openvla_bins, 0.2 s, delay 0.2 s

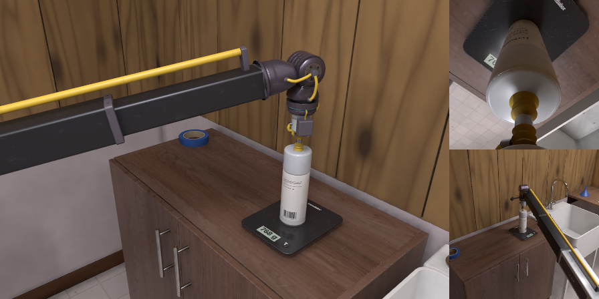R 172 3 894, 1 90 43, 99 -5 9, 40. Camera 1461, -1 -90 -43

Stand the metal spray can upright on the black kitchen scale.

128 128 128 128 128 128 255
